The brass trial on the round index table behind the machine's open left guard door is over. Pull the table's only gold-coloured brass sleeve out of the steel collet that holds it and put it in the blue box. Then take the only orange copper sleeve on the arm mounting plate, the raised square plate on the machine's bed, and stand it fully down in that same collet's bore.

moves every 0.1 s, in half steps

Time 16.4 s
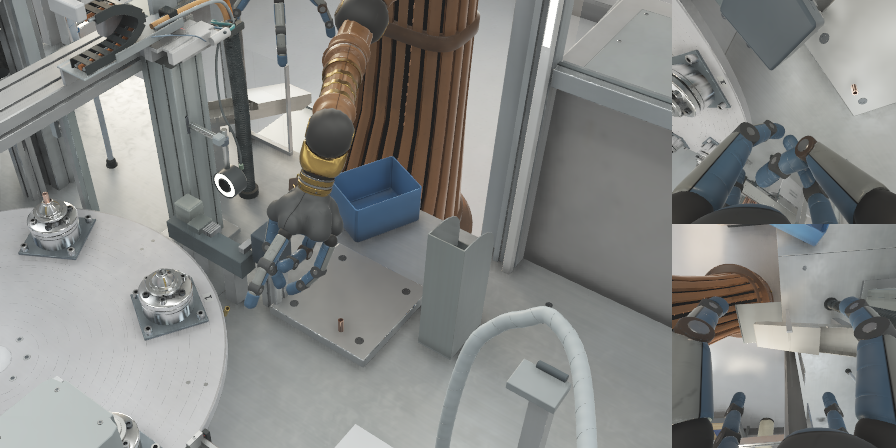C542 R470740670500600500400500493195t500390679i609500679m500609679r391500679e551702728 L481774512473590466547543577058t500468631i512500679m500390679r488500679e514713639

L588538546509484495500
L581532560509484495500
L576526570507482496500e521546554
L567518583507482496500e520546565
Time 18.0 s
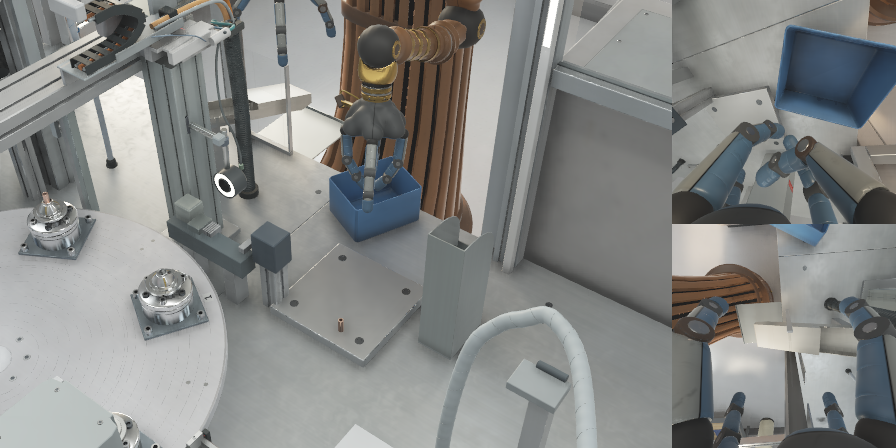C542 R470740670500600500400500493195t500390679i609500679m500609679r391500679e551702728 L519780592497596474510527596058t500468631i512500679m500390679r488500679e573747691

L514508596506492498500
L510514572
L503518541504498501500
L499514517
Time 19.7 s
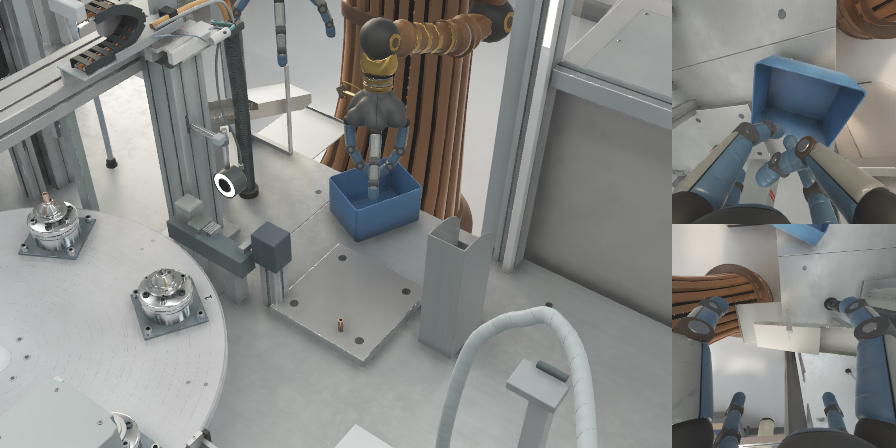C542 R470740670500600500400500493195t500390679i609500679m500609679r391500679e551702728 L521784604498597476507524597058t500468631i512500679m500390679r488500679e590745695

L499496488499496502500
L498494471499490504500
L496490447498482509500
L492488427498474515500
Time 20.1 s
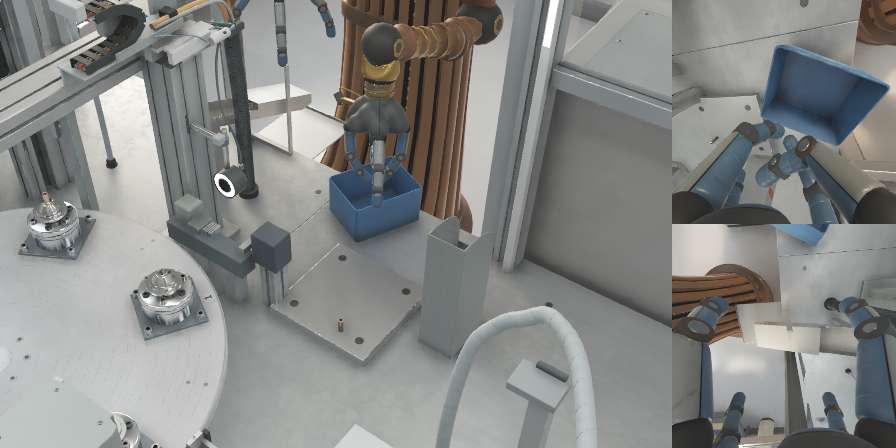C542 R470740670500600500400500493195t500390679i609500679m500609679r391500679e551702728 L520783595495597475496525597058t500468631i512500679m500390679r488500679e583746694

L490488420499470517500
L488488420497468518500
L485488425497468518500
L485490431497468518500
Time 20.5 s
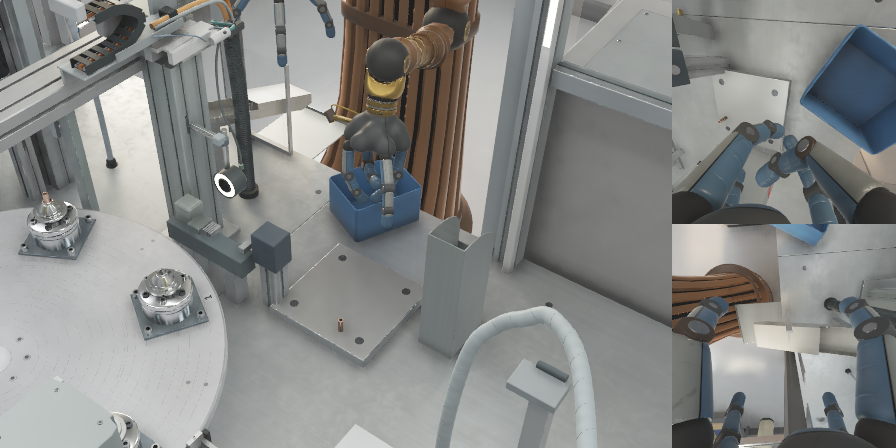C542 R470740670500600500400500493195t500390679i609500679m500609679r391500679e551702728 L517781578488596473470522593058t500468631i512500679m500390679r488500679e564747689

L485490438499468519500
L484492442499468519500
L483492445499468519500
L481492447499470519500
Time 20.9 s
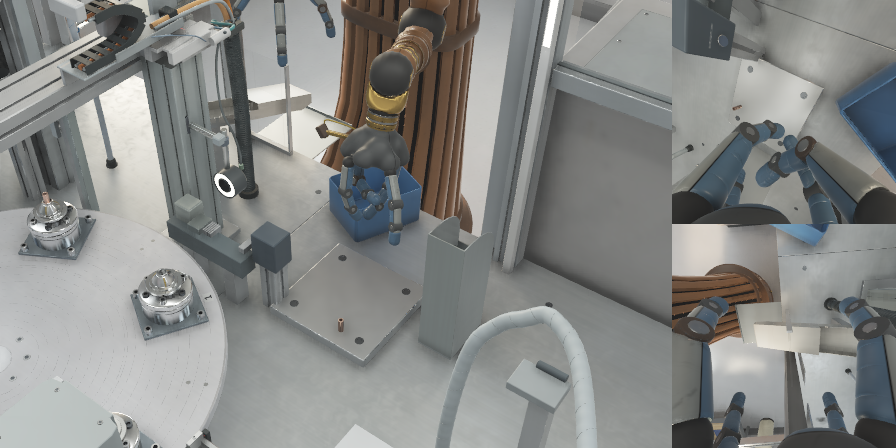C542 R470740670500600500400500493195t500390679i609500679m500609679r391500679e551702728 L513780564481594471446515583058t500468631i512500679m500390679r488500679e550744683

L482492451501470518500
L483494453502468520500
L481494455502468520500e449482475
L482494457502470520500
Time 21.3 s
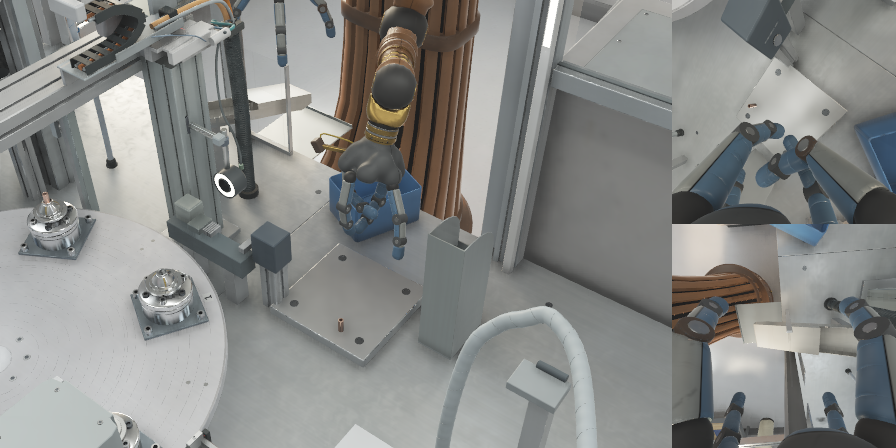C542 R470740670500600500400500493195t500390679i609500679m500609679r391500679e551702728 L509779553475591468427503568058t500468631i512500679m500390679r488500679e538741677

L480492458503470520500
L482494457506470521500
L480494460506470521500
L480494460506472521500
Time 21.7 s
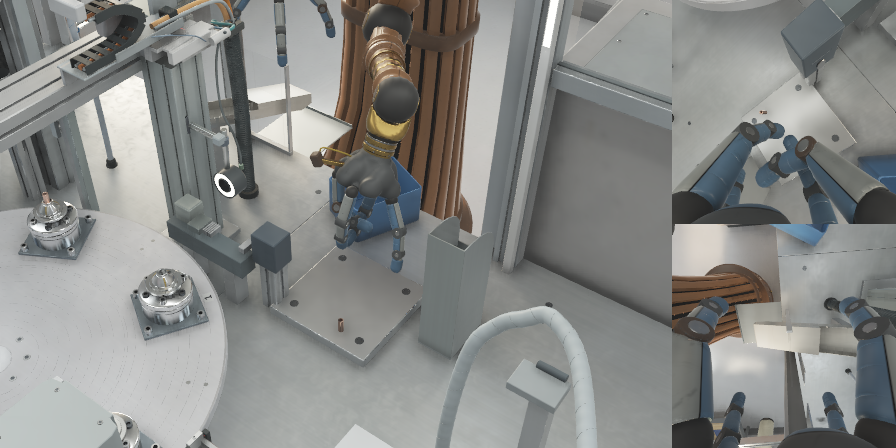C542 R470740670500600500400500493195t500390679i609500679m500609679r391500679e551702728 L504778543468588466414487550058t500468631i512500679m500390679r488500679e529736671

L480494460506472521500
L480494460506470521500
L477494461508472521500
L478496458508472521500
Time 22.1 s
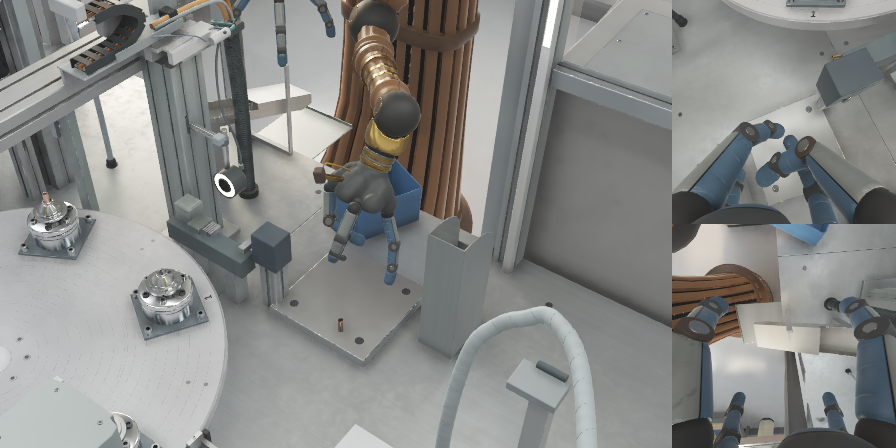C542 R470740670500600500400500493195t500390679i609500679m500609679r391500679e551702728 L500778534461585465409470529058t500468631i512500679m500390679r488500679e521731663

L476496457508472521500
L476494457508472521500
L475494455510474522500
L473496456510474522500
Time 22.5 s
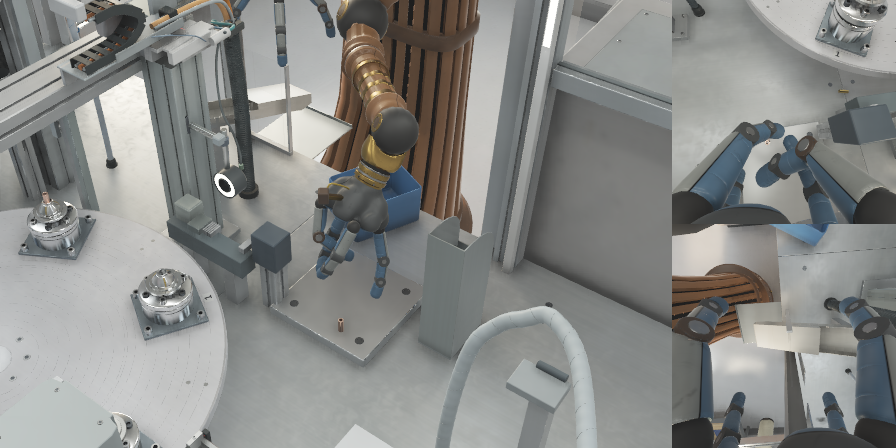C542 R470740670500600500400500493195t500390679i609500679m500609679r391500679e551702728 L494777523454581463412454508058t500468631i512500679m500390679r488500679e515723655

L473494454510474522500
L470494450512474522500
L467494447512474522500
L464494444512474522500
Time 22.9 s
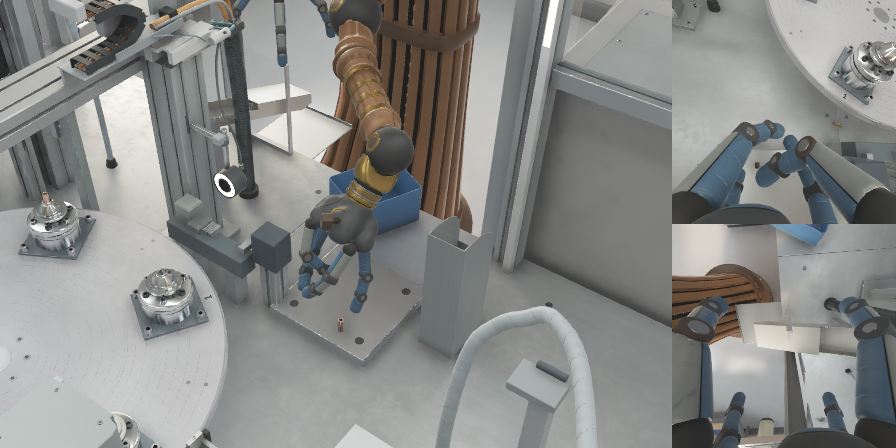C542 R470740670500600500400500493195t500390679i609500679m500609679r391500679e551702728 L487777511448576461422440486058t500468631i512500679m500390679r488500679e511714644

L460496438512474522500
L457496435512476522500
L455494434514478521500
L455494436514478519500
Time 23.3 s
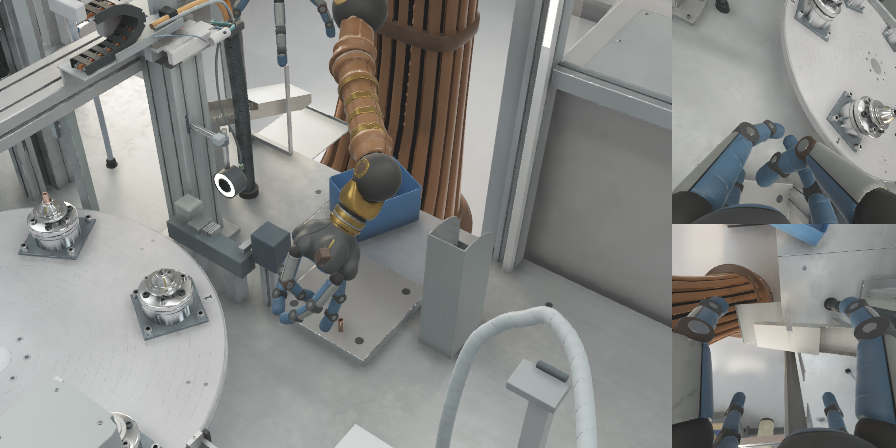C542 R470740670500600500400500493195t500390679i609500679m500609679r391500679e551702728 L477776496443572460437431466058t500468631i512500679m500390679r488500679e513702628

L466494451508484514500
L478494473505490509500
L491494490
hold
